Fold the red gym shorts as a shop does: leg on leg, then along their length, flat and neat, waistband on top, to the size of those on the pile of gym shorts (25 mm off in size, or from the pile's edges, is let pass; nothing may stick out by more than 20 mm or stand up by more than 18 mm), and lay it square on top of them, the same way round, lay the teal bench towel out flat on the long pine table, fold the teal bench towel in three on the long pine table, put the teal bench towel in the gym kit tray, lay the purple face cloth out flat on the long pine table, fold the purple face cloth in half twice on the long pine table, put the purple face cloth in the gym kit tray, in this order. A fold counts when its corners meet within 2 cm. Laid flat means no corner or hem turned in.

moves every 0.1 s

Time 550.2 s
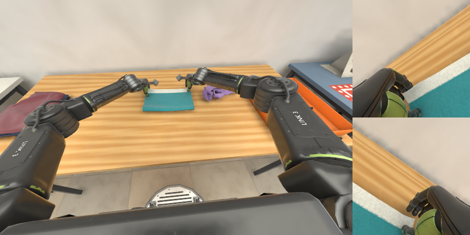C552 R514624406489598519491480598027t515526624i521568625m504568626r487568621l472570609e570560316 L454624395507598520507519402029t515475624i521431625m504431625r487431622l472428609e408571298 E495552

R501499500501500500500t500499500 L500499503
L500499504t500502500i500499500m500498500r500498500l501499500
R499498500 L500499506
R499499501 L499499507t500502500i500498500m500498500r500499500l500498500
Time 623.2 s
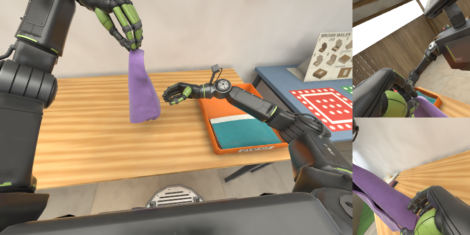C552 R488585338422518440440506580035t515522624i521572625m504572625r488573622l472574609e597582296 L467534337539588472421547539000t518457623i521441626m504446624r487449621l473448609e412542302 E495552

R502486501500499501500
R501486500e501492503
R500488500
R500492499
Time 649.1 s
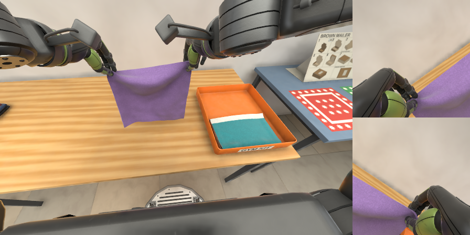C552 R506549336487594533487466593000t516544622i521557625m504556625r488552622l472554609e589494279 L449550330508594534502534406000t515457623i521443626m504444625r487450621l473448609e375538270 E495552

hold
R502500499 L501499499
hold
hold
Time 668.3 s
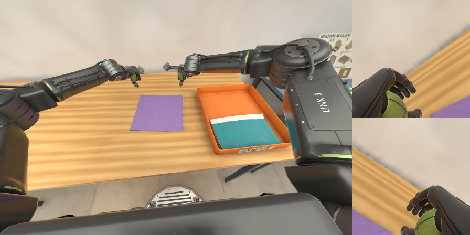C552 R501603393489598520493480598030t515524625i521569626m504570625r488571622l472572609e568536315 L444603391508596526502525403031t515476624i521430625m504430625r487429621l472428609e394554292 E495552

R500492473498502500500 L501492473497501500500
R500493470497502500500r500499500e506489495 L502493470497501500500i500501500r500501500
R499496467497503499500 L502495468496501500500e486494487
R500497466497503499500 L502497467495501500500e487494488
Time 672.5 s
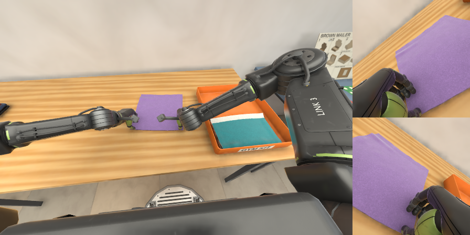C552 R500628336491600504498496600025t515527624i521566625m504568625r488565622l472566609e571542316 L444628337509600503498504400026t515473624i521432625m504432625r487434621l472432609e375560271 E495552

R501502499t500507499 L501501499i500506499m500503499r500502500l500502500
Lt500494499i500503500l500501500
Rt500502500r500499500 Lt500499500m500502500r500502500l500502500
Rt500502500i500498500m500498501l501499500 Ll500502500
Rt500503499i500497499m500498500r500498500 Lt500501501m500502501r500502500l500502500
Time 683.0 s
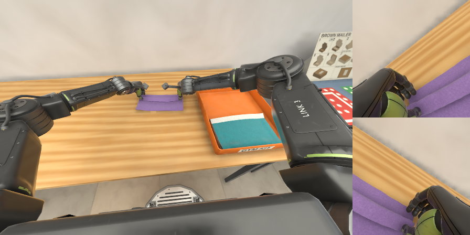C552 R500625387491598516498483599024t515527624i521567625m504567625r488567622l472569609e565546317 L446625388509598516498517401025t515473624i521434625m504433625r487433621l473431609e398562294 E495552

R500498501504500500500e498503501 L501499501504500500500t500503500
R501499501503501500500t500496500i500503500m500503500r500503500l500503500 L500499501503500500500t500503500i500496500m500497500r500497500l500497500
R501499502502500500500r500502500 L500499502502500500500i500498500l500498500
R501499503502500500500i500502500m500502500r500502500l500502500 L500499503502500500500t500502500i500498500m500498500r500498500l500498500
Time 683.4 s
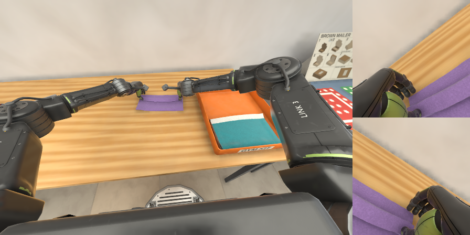C552 R500625388491597520499479598032t515523624i521570625m504570625r488571622l472573609e564547317 L446625389510597520498520402032t515476624i521430625m504430625r487429621l473427609e398563294 E495552

R501499505m500501500 L501499505i500499500m500499500r500499500
R500499507501500500500t500499500m500501500r500501500 L501499507t501502500i500499500m500499500r500498500
R500499508r500501500 L501499508501500500500t501502500r500499500l500499500
R501499508501500500500t501498500i500501500m500501500l500501500 L501498507t501502500m500499500
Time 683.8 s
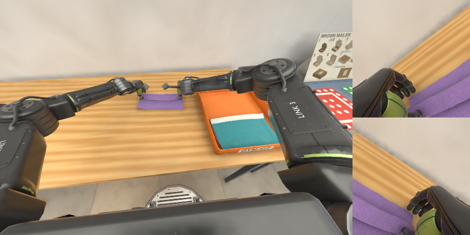C552 R500625391491597521499478598034t514522624i521571625m504571625r488572622l472574609e563548318 L446625392510597521497522402035t515478624i521429625m504429625r487428621l473426609e400564295 E495552

R501499507 L501498507501500500500
R501498506501500500500 L501498507
R501498507 L500499507501500500500
R501498507501500500500 L500498507
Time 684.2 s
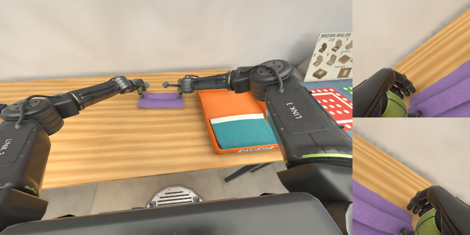C552 R500625395491597522499477597036t515521624i521572625m504572625r488572622l472574609e562549318 L446625396510597522498523403036t516479624i521429625m504428625r487428621l473426609e402564297 E495552

R500498507 L501498507501500500500
R501498506501500500500 L501497506t499499500
R501497506t500501500 L500497505501499500500
R501496505501500500500 L501496505
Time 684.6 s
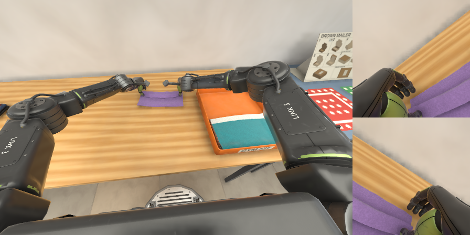C552 R500624398491597523499477597036t515521624i521572625m504572625r488572622l472574609e560550318 L446624399510597523498524403036t515479624i521429625m504428625r487428621l473426609e405564298 E495552

R500493505 L501494505501500501500
R500492505e495497500 L501492505
R500490504e495495500 L500490504
R501489503e497495500 L501489502e504494503
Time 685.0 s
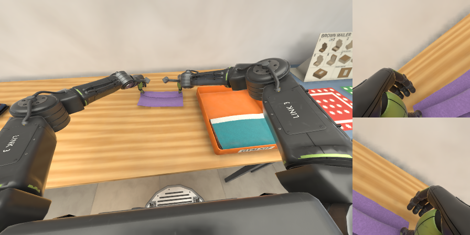C552 R500621400491597524499476597036t516522624i521572625m504572625r488572622l472574609e559548318 L446621401509597524498524403035t515479624i521428625m504428625r487428621l473426609e406563299 E495552

R501488501e500495499 L501488500
R501486500500500501500e499492500 L501486500499500500500
R501489498499500501500e500495500 L500489498
R500487498498500500500 L500487499499500500500
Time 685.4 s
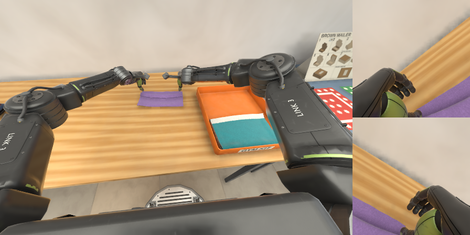C552 R500616400491597523499477597036t516522624i521572625m504572625r488572622l472574609e559545318 L446616402509597523498523403035t515479624i521428625m504428625r487428621l473426609e407560300 E495552

R500486499 L501486499499500500500
R500486499499500500500 L501486498499500500500
R501487499 L501487498499500500500
R501487498499500500500 L500487499499500500500
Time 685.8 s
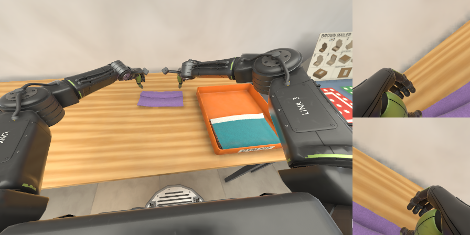C552 R500611401491597521499479598036t516522624i521572625m504572625r488572622l472574609e560543317 L446611402509597521498521402035t515479624i521428625m504428625r487428621l473426609e406557300 E495552

R500492498
L501497498
hold
R501499499
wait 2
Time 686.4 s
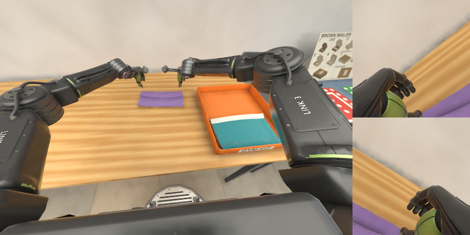C552 R500610400491597520499479598036t516522624i521572625m504572625r488572622l472574609e560542317 L446610402509597521498521402035t515479624i521428625m504428625r487428621l473426609e406556300 E495552

hold
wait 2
R500499494t500502500r500499500l500499500 L502499492t500497500i500502500m500501500r500501500l500501500
R499499488501499500500t500507499i500497500m500499500r500497500l500497500 L504499487501501500500t501492499i500504500m500502500r500503500l500503500
R498500485t500502500i499500500 L504499484t501497500i500502500m500501500e489496493
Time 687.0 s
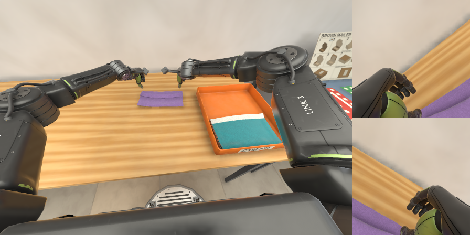C552 R500610397491597521498479598031t516525624i521571625m504572625r488571622l472573609e562541317 L447610398509597521497522402029t515474624i521431625m504429625r487429621l473427609e404556298 E495552

R498501484501499500500t500507499i500496500m500498500r500496500l500495500 L504500482501501500500t501492498i500505499m500503499r500505500l500504500
R497502483501498500500t499501500i500496500m500496500r500497500 L505501482501501500500t499500500i500502500m500501500r500503500l500503500
R498503483501498500500t499502500m500496500r500495500l500495500e505499499 L505503482501501500500t500494499i500504499m500502500r500505500l500505500
R498503484501498500500t500501501i500496500m500496500e504499499 L505503483501501499500t499500501i500503500m500504500
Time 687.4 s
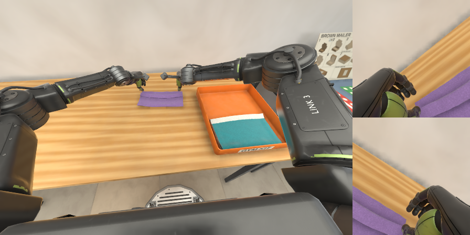C552 R499611391491597523496477597025t515528624i521567625m504568625r488566622l472568609e565540316 L449611391509597523496523403023t515470623i521435625m504431625r487434621l472432609e398556295 E495552

R498504485501498500500i500496500m500496500r500495500l501495500e504500499 L504504484501502500500t500499501i500504500m500504500r500505500l500505500
R499506485501498500500t500503500i500496500m500496500e505501499 L503505485501502500500t500499501m500504500
R501507487501498500500t500504500i500496500m500496500 L502507486501501500500t500497500i500503500m500504500
R501510488t500503499i500499500m501500500 L502510487t500499500i500499500m500502500
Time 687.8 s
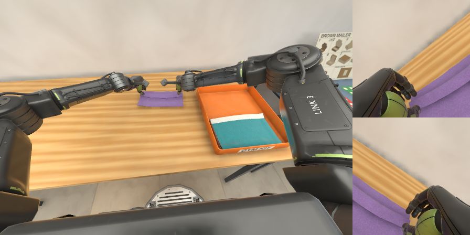C552 R498614386490597524493475597017t515531624i521562625m504563625r488562622l473564609e567540316 L450614385510597524494525403016t515469624i521438625m504436625r487438621l472436609e395558292 E495552

R501513489t501509498i500496499m500499500 L502512489t500495499i500502500
R501516490t500502500i500499500 L502515491t500499500i500501500m500502500
R501517492t500507498i500496499m500497499 L501516493t500495499i500503500m500501500
R501516495t499497501i500501501m500498500 L501515494t500501500i500500501m500502500
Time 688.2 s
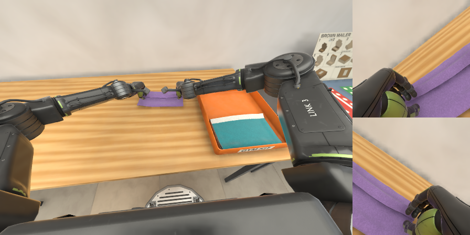C552 R498622382490597524493475597009t515537623i521559625m504562625r488562622l473563609e568544316 L450621382510597524494525403012t515466624i521440625m504438625r487438621l472436609e393562291 E495552

R501512497t500502500i500499500m500499500 L501512497t500497499i500502500m500501500
R501509498t500495502i500503501m500501501e497506501 L500510498t500502501i500499500
R500508499t500497501i500501500m500500501e496504501 L500508499t500502501e502503501
R500507499 L500507499e503502502
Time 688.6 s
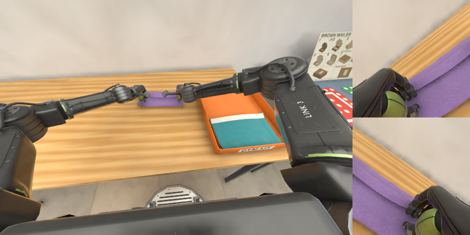C552 R499626382490597524493475597014t515533624i521561625m504562626r488562622l473563609e567547317 L450626381510597524494525403013t515467624i521439625m504439625r487438621l472436609e393565291 E495552

R500505499m500499500 L501504499e503501502
R501504499 L501504499
R501503499 L501503499
hold
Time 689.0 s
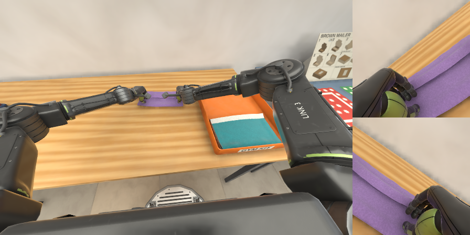C552 R498628382489597524493475597013t515534624i521561625m504561626r488562622l473563609e567549317 L450627382510596524494525403013t515467624i521439625m504439625r487438621l472436609e394565291 E495552

hold
Rt500498501
Lt500502500
Rt499495501i500502501m500502500r500502500l500502500 Lt500504500i500498500m500498500r500498500l500498500
R501501501i500502500 L501501501499500500500t500505500
R500502502t499492500i500503500m500504500r500503500l500504500 L501501502497500500500t501507501i500497500m500496500r500497500l500497500
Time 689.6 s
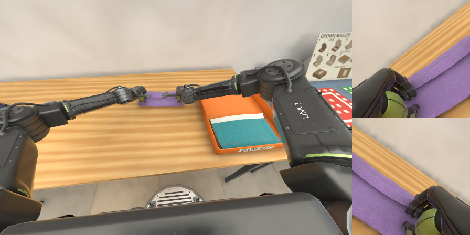C552 R498627382489597524493475597015t515533624i521563626m504562625r488563622l473565609e567549317 L451627382510597524494524403015t515468624i521437625m504437625r487437621l472435609e394565292 E495552

R500502502498500500500t499492500 L501501502496500500500t501507501
R501502502497500500500t500491500i500504500m500504500r500503500l500504500 L501501502496500501500t501509501i500496500m500496500r500496500l500496500
R501501502497500500500t500491501 L501501502497500501500t501509501i500497500l500497500
R501501502497500500500t500490501i500504500m500503500r500504500l500504500 L501501501497500500500t501510501i500496500m500497500r500496500l500496500
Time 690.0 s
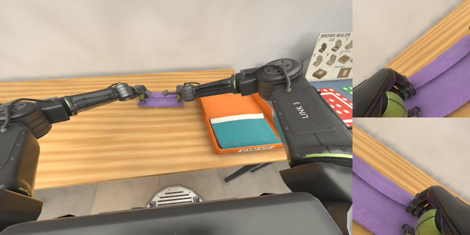C552 R498627383489597520493479597024t515528624i521566625m504567625r488566622l473569609e566548317 L451627383510598518494519402024t515472624i521434625m504433625r487433621l472431609e396563294 E495552

R500501501497500500500t500490501 L501501501t501509501
R500501501498500500500t500489501i500504500m500504500r500504500l500504500 L501501501498500500500t501511501i500496500m500496500r500496500l500496500
R500502501498500499500t500490501m500503500 L500502501498500501500t501510501
R500502501498500500500t500489500i500504500m500504500r500504500l500504500 L500502501498500501500t501511500i500496500m500496500r500496500l500496500
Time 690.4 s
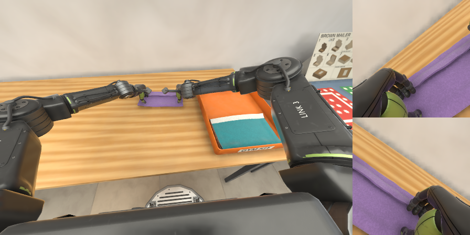C552 R498627384490598517493482598033t515522624i521570625m504570625r488571622l473573609e565548318 L451627384510598515494516402033t515478624i521430625m504430625r487429621l472427609e398562295 E495552

R500502500498500500500l500502500 L501502500498500500500
R501502500498500500500t500489500i500504500m500504500r500504500l500504500 L501502500498500500500t501511500i500496500m500496500r500497500l500496500
R500501501 L500502501
R500501501499500500500t500490501i500504500m500504500r500504500l500504500 L500502501499500500500t501510501i500496500m500496500r500496500l500496500
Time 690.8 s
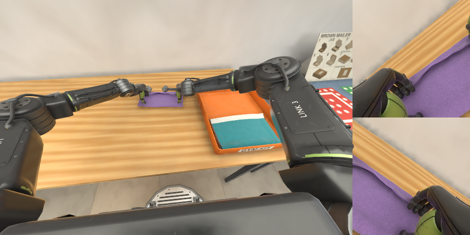C552 R498627385490598514493485599044t515516624i521574625m504574626r488575622l473577609e564547318 L451627385510599513493514401043t516484624i521426625m504426625r487426621l472423609e399561296 E495552

R500502501498500500500i500502500 L500502501498500500500i500498500r500497500l500498500
Rt500491500i500503500m500504500r500504500l500503500 L501502500t500509500i500497500m500497500r500496500l500497500
R501502500499500500500 L501502500
R500502501499500500500t500492500i500504500m500504500r500504500l500504500 L500502501499500500500t499508500i500496500m500496500r500496500l500496500
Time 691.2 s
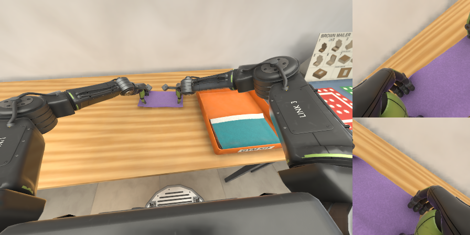C552 R498627386490599512493487599052t515511624i521578625m504578626r487579622l473580609e563547318 L451627386510599511493512401052t516489624i521422625m504422625r487422621l472420609e400561296 E495552

R500502501t499494500m500502500 L500502501
R500501501499500499500t499494500i500504500m500503500r500504500l500504500 L500502501t499507500i500496500m500496500r500496500l500496500
Rr500502500 L500502500499500501500
R500502501t499494500i500504500m500504500r500503500l500503500 L500502500t499507500i500496500m500496500r500496500l501497500
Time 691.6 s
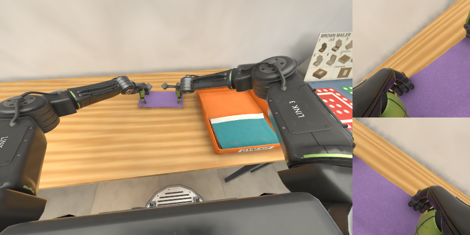C552 R498627387491599511493489599060t515507624i521582625m504582626r487583622l473585609e562547318 L451627387510599509493510401059t516493624i521418625m504418625r487418621l472415609e402561297 E495552

R500502501499500500500 L500502501t499506500l500498500
R501501501t499495500i500504500m500504500r500504500l500504500 L500502501500500500500t498507500i500496500m500496500r500496500l500496500
R501501501l500502500 L500502501t498505500
R500501501t499495500i500504500m500504500r500504500l501501500 Lt498505499i500496500m500497500r500496500l500497500
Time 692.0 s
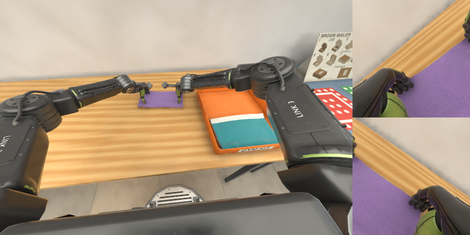C552 R498627388491599509493490599067t515503624i521586625m504586626r487586622l472589609e561547318 L451627388509599509493509401068t515497624i521414625m504414625r487413621l472411609e403561298 E495552

R500501501500500500500t499497500l500502499 L500502500499500500500
R501501501t499496499i500504500m500504500r500504500l500504499 L500502501t499505499i500496500m500496500r500496500l500497499
R501501501499500500500t500497499e496499500 L500501501
R500501501t500496499i500504500m500504500r500504500l500504499 L500501501t499505500i500496500m500496500r500497500l500496498
